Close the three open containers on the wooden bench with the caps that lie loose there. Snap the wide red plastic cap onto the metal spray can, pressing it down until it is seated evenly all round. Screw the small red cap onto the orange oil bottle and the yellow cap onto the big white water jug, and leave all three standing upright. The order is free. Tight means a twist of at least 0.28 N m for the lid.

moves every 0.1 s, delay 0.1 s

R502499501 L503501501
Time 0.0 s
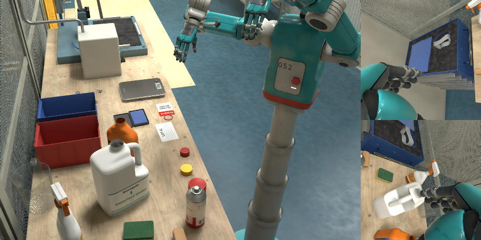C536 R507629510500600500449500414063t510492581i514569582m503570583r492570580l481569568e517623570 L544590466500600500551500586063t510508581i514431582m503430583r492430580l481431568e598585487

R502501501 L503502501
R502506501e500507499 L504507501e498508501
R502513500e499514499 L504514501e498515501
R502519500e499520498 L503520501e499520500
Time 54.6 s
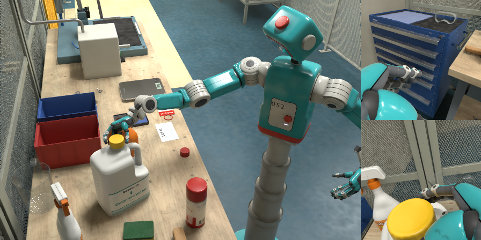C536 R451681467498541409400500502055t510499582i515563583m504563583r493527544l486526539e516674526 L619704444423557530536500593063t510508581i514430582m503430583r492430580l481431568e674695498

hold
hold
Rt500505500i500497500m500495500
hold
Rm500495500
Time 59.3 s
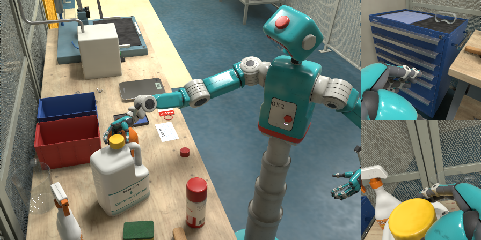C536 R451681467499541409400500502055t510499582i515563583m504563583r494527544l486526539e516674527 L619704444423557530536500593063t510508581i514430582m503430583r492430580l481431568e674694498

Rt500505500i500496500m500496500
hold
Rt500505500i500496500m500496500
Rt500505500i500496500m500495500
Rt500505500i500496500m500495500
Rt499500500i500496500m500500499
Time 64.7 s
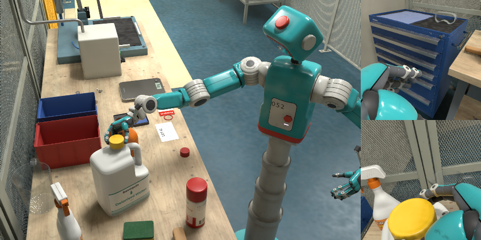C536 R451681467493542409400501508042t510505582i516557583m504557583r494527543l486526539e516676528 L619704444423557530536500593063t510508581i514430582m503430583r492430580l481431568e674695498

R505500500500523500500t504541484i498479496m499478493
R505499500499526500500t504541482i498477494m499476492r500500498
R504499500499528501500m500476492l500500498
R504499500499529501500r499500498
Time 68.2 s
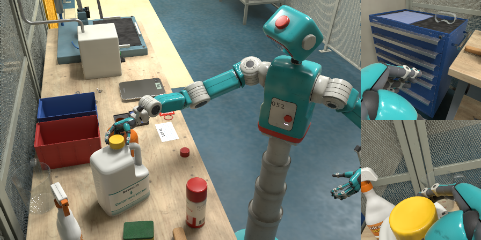C536 R451682467493541409400501507054t510499582i516563583m504563583r494527544l486526539e516676528 L619704444423557530536500593063t510508581i514430582m503430583r492430580l481431568e674695498

R502498501
R503498501500498500500
hold
hold
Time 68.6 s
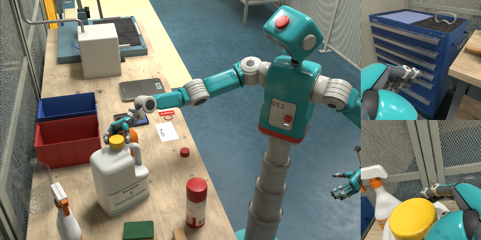C536 R451681467499541409400500502054t510499582i516563583m504563583r494527544l486526539e515674527 L619704444423557530536500593063t510508581i514430582m503430583r492430580l481431568e674695498

Rt500506500i500496500m500495500
hold
Rt500506500i500496500m500495500
Rt500506500i500496500m500495500
Rt500506500i500496500m501500500
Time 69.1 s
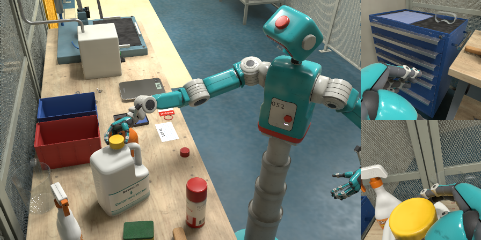C536 R451681467499541409400500502044t510504582i516558583m504558583r494527544l486526539e515674527 L619704444423557530536500593063t510508581i514430582m503430583r492430580l481431568e674695498

Rt500501500i500500499
R502500502500504500500t501517499i499494500m500492499r500500499l500500499
R502500502500510500500t502532492i499485499m499483496r500500498l500500498e500506506
R503500501500514500500t504542483i498478497m499478493
R503501501500516500500r500500498
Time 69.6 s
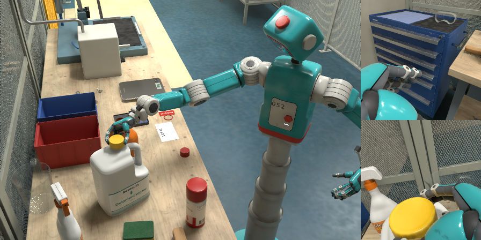C536 R451682467488541410401500514041t510507582i516557583m504557583r494527542l486526538e515676529 L619704444423557530536500593063t510508581i514430582m503430583r492430580l481431568e674694498

R503501501500517500500t504541481i498477495m499477492r500500498l501500498
R503500501500517500500
R503500501500517500500r500500498
R503501501500517500500
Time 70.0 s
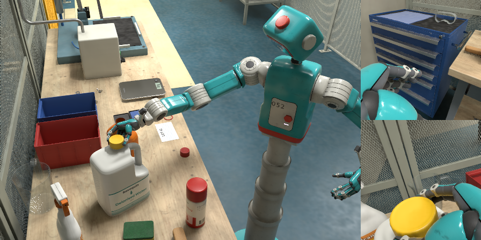C536 R452682467466542415407499537040t510507582i516557583m504558583r494527540l486526536e517680527 L619704444423557530536500593063t510508581i514430582m503430583r492430580l481431568e674694498

R503501501499515500500t505540482r500500498l500500498
R503500501500511500500
R502500501500508499500
R502501501500507499500
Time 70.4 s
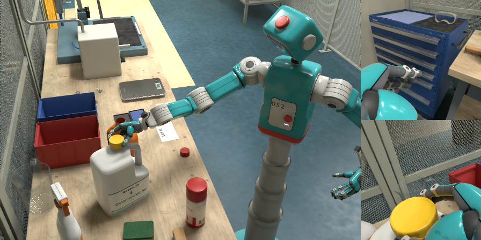C536 R452682467453541422414500551040t509507582i516557583m504558583r494527538l486526534e519680523 L619704444423557530536500593063t510508581i514430582m503430583r492430580l481431568e674694498

R502501502500507500500
R502501501500507500500
R501499502500500500500
hold
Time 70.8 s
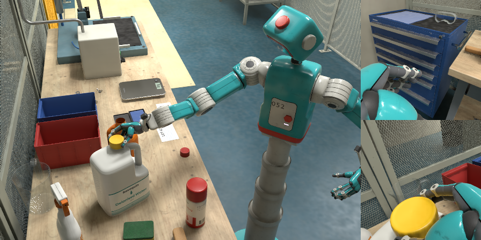C536 R452682467449541424417499555040t510507582i515557583m504558583r494526538l486526534e520680522 L619704444423557530536500593063t510508581i514430582m503430583r492430580l481431568e674694498

hold
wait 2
R502500502
R502500502500503500500
R502500502500505500500
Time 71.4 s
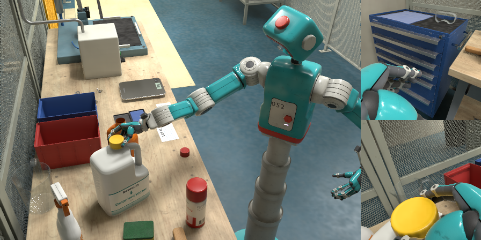C536 R452682467450541424416499555040t510507582i515557583m503558583r494526538l486526534e520680522 L619704444423557530536500593063t510508581i514430582m503430583r492430580l481431568e674695499

R503500502500506500500
R503500502500506500500
hold
hold
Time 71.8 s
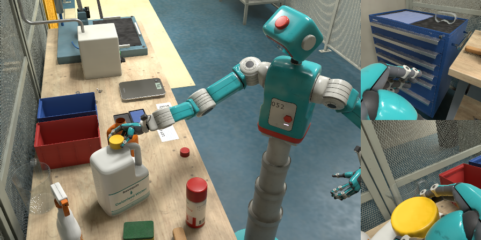C536 R451682467444540427420499561040t510508582i516557583m504558583r494527538l486526534e520680520 L619704444423557530536500593063t510508581i514430582m503430583r492430580l481431568e674695499

hold
R502499502500500500500
hold
Rr500501499l500501500
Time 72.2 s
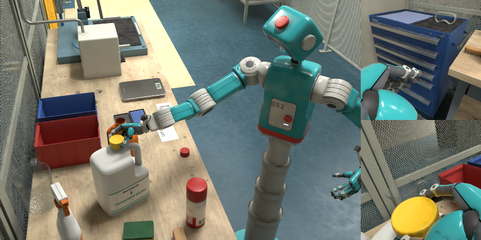C536 R451682467445540427420499560040t510508582i516557583m504558583r494527538l486526534e520680520 L619704444423557530536500593063t510508581i514430582m503430583r492430580l481431568e674695499

hold
R502499502500500500500
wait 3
Rt503530491i499484498m500483496
R502499502500502500500t501509499i500495500m500495499
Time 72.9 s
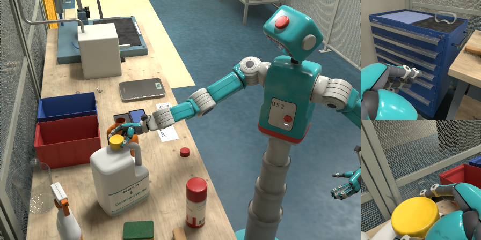C536 R451682467445540427420499559040t510507582i516557583m504558583r494528537l486527534e520680520 L619704444423557530536500593063t510508581i514430582m503430583r492430580l481431568e674694499

R503500503500503499500t500499500i500501500m500501500
Rt500497500i500503500m499503500
Rt500494500i499505500m499505500
Rt500483498i499512498m500512499r500500501l500500501
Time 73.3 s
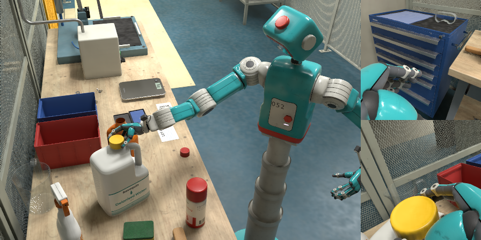C536 R452682467444541428421499561047t510504582i516561583m504561583r494528537l486527534e521680520 L619704444423557530536500593063t510508581i514430582m503430583r492430580l481431568e674694499

R501499502t500488500i500510499r500499504l500499503
Rt500494500i500505500m501505500r500499503
Ri500498501m500498500
Rt500503501r500500501l500500501
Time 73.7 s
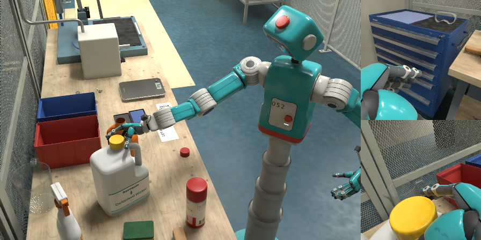C536 R452682467444541428421499561063t510493581i516569582m504570583r494527540l486526537e521680520 L619704444423557530536500593063t510508581i514430582m503430583r492430580l481431568e674694498

Rr500500501l500500501
Rm500499500
Rr500500501l500500501
R501499502r500500501
Rr500500502l500500502
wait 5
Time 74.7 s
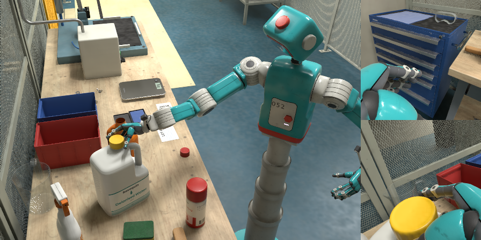C536 R452682467444541428421499561063t510495582i515567583m504567582r494527543l486526540e521680520 L619704444423557530536500593063t510508581i514430582m503430583r492430580l481431568e674694498

R500499502
hold
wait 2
R501496501r499500501e503497495 L501496501
R502489502e508494490 L501489501e494497499
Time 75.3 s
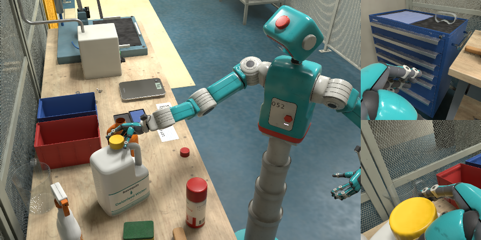C536 R451682467444541428421499561063t510495582i515567583m504567582r494527543l486526540e521679519 L619704444423557530536500593063t510508581i514430582m503430583r492430580l481431568e674694498

R502482502e511487488 L500483501e491494499
R501480501e510482488 L500481501e493489499
R501484501e509483489 L501484502e495489499
R501492502e508490490 L501490502e495495499
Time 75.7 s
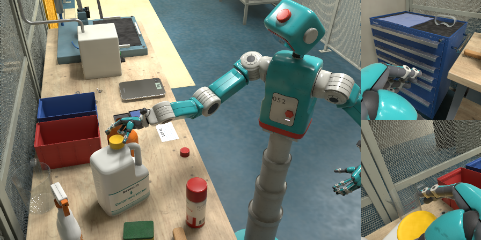C536 R451674467444541428421499561063t510495582i515567583m504567582r493527544l486526540e525673515 L619697444423557530536500593063t510508581i514430582m503430583r492430580l481431568e671690499

Re505496493
hold
hold
hold
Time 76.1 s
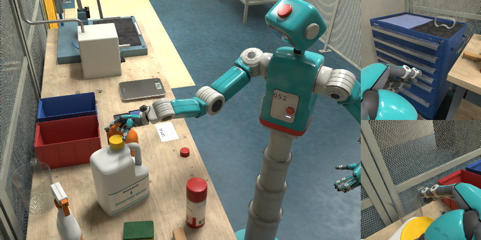C536 R451674467444541428421499561063t510495582i515567583m504567582r493527544l486526540e526673513 L619695444423557530536500593063t510508581i514430582m503430583r492430580l481431568e670690499

R504499507501500499500m500499500
R508501514502498498500t500501500i500499500
R513504523505496497500
R517507531507494495500
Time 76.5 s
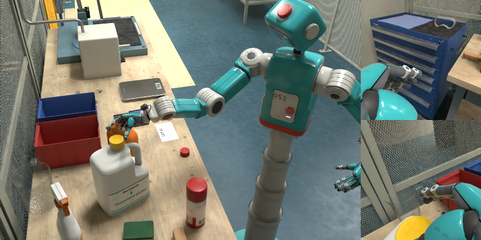C536 R454674470446544428420499560061t510495582i515566583m504567582r493527544l486526540e527679516 L619695444423557530536500593063t510508581i514430582m503430583r492430580l481431568e671690499

R521510538510491494500
R524513541512490494500
R526518540513489494500 L500500501
R527522538513488494500e507521538 L500500501
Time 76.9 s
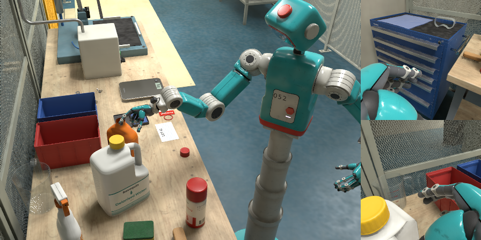C536 R463679486459559430413498549061t510496582i515566583m504566582r493527544l485526540e530691529 L619695444423557530536500593063t510508581i514430582m503430583r492430580l481431568e670690499

R527526536513488495500
R526529534514488495500
R526531532514488495500
R526533530514488496500
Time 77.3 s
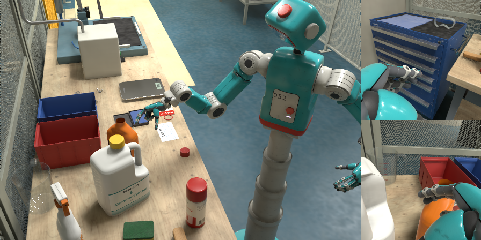C536 R475691501476575438405497532061t510496582i515566583m504566582r493527544l486526540e536699546 L619695444423557530536500593063t510508581i514430582m503430583r492430580l481431568e670690499

R526534529514489498500
R526535528514488498500
R526536527514488498500
R525537526514488499500
